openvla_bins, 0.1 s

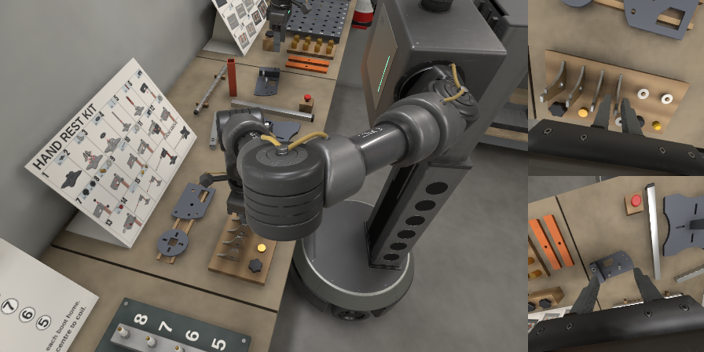R 52 -447 1132, -1 64 77, -28 73 -62, 60. L -44 96 839, 0 64 77, 28 -74 61, 18. Base. Camera 771, 1 -64 -77

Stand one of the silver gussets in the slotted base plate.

128 128 128 128 128 128 140 128 128 129 128 128 128 42 128 128 128
